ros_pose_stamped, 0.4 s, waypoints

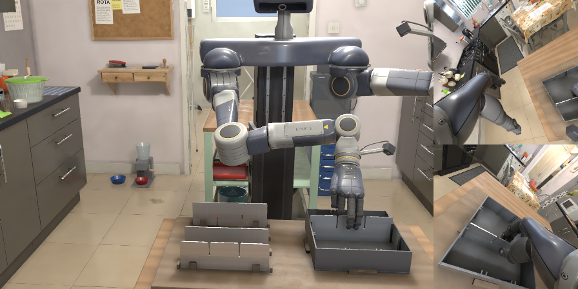R 554 70 66, 9 -3 -100, 96 -26 9, 10, tips 15 33 125, 24 58 126, 7 60 125, -10 43 57, -22 41 51. L 581 261 349, 0 0 -100, -100 0 0, 96, tips 15 12 123, 21 -106 124, 4 -106 125, -13 -107 122, -28 -104 102. Camera 1533 -331 574, -95 7 -29, 8 100 -1
right_pose: {position: {x: 0.5539, y: 0.0698, z: 0.0655}, orientation: {x: 0.794, y: 0.606, z: 0.027, w: 0.037}}
right_gripper: {position: 0.0104}
right_thumb: {thumb_x: 0.0150, thumb_y: 0.0334, thumb_z: 0.1246}
right_index: {index_x: 0.0243, index_y: 0.0579, index_z: 0.1256}
right_middle: {middle_x: 0.0065, middle_y: 0.0598, middle_z: 0.1247}
right_ring: {ring_x: -0.0099, ring_y: 0.0429, ring_z: 0.0566}
right_little: {little_x: -0.0220, little_y: 0.0412, little_z: 0.0515}
left_pose: {position: {x: 0.5813, y: 0.2608, z: 0.3486}, orientation: {x: 0.708, y: -0.707, z: -0.001, w: 0.001}}
left_gripper: {position: 0.0960}
left_thumb: {thumb_x: 0.0150, thumb_y: 0.0120, thumb_z: 0.1231}
left_index: {index_x: 0.0211, index_y: -0.1056, index_z: 0.1242}
left_middle: {middle_x: 0.0040, middle_y: -0.1062, middle_z: 0.1253}
left_ring: {ring_x: -0.0126, ring_y: -0.1069, ring_z: 0.1215}
left_little: {little_x: -0.0281, little_y: -0.1044, little_z: 0.1022}

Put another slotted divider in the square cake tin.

right_pose: {position: {x: 0.5541, y: 0.0686, z: 0.0957}, orientation: {x: 0.794, y: 0.606, z: 0.027, w: 0.037}}
right_gripper: {position: 0.0223}
right_thumb: {thumb_x: 0.0150, thumb_y: 0.0281, thumb_z: 0.1245}
right_index: {index_x: 0.0233, index_y: 0.0658, index_z: 0.1256}
right_middle: {middle_x: 0.0065, middle_y: 0.0657, middle_z: 0.1256}
right_ring: {ring_x: -0.0099, ring_y: 0.0411, ring_z: 0.0616}
right_little: {little_x: -0.0219, little_y: 0.0401, little_z: 0.0573}
left_pose: {position: {x: 0.5812, y: 0.2606, z: 0.3487}, orientation: {x: 0.708, y: -0.706, z: -0.001, w: 0.001}}
